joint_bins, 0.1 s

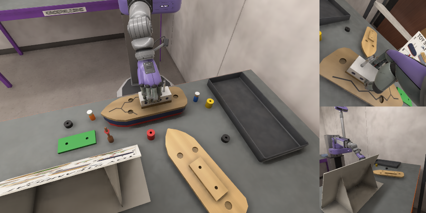R joints 6 81 45 11 -45 -18, 676 -21 107, 0 0 -100, 99 13 0, 44, tips 15 17 122, 21 75 123, 4 76 123, -13 76 120, -28 77 107. Torso joints 709. Base. Camera 1102 -80 574, -61 11 -79, 17 99 1

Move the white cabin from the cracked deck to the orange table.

128 129 128 128 127 128 77 128 128 128 128 127 128 128 126 128 128 127 127 128 127 128 128 128 128 128
